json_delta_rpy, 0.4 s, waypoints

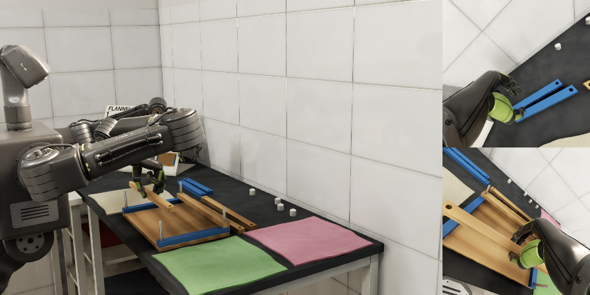R 353 -20 115, 3 -2 -100, 100 -3 3, 16, tips 15 31 124, 23 62 125, 6 62 125, -10 43 56, -22 42 51. L 628 291 118, 0 0 -100, -100 0 0, 31, tips 15 -24 124, 24 -70 126, 7 -70 125, -10 -40 66, -22 -39 59. Base. Camera -142 -1356 549, 47 86 -21, 87 -49 -3

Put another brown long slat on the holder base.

{"right": {"position": {"x": -28.6, "y": 1.2, "z": -2.8}, "rotation": {"roll": -0.1, "pitch": 0.2, "yaw": 0.1}, "grip": 0.02, "thumb": {"thumb_x": 3.3, "thumb_y": 22.8, "thumb_z": -8.4}, "index": {"index_x": -1.7, "index_y": -11.2, "index_z": -3.6}, "middle": {"middle_x": -0.3, "middle_y": -11.1, "middle_z": -4.8}, "ring": {"ring_x": -0.1, "ring_y": 0.2, "ring_z": -0.1}, "little": {"little_x": 0.5, "little_y": -0.4, "little_z": 0.3}}, "left": {"position": {"x": 0.0, "y": -0.1, "z": 0.5}, "grip": 0.33, "thumb": {"thumb_x": 0.0, "thumb_y": 0.4, "thumb_z": 0.1}, "index": {"index_x": -0.8, "index_y": -0.5, "index_z": 0.5}, "middle": {"middle_x": 0.0, "middle_y": -0.3, "middle_z": 0.2}, "ring": {"ring_x": 0.0, "ring_y": -0.1, "ring_z": -0.1}, "little": {"little_x": 0.3, "little_y": -0.3, "little_z": -0.3}}, "base": {"forward": 0.3, "left": 0.3, "turn_left": 0.0}}
